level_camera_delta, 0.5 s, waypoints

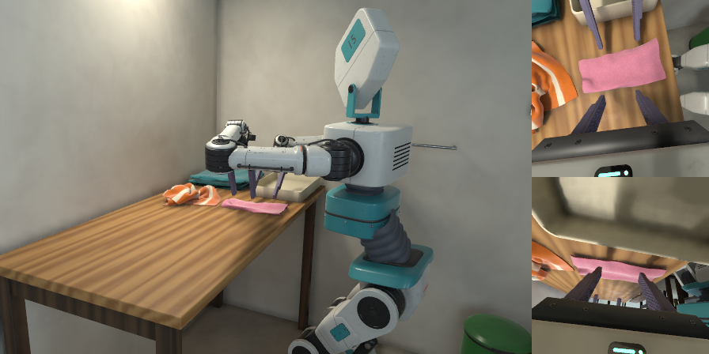R 8 439 1582, -26 71 -65, 94 2 -35, 86. L -69 407 1451, 11 96 25, 91 1 -42, 70. Base. Camera 1290, 1 23 97, 100 -4 0

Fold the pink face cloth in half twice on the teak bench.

R515483482532480505484 L486501503502540509486
